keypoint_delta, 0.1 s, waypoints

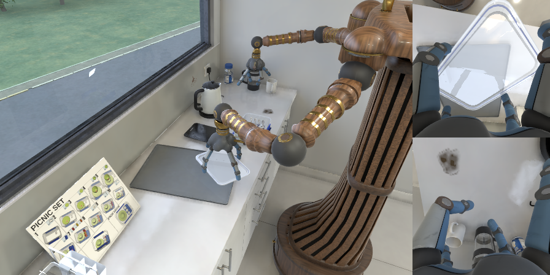R 333 933 2029, 0 100 -2, -55 2 84, 53, tips 0 -37 179, 146 0 158, 0 36 179, -146 0 157. L 60 940 1123, 0 100 0, 48 0 -88, 195, tips 0 139 161, 97 -1 182, 0 -139 161, -96 0 182. Base. Camera 1102, -1 57 82, 100 2 0

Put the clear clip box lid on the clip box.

R500500500503500496498500503t500500500i501500500m500500500r500500500 L523499549481500490521500509t500499500i488500502m500499499r511500502 B500500500
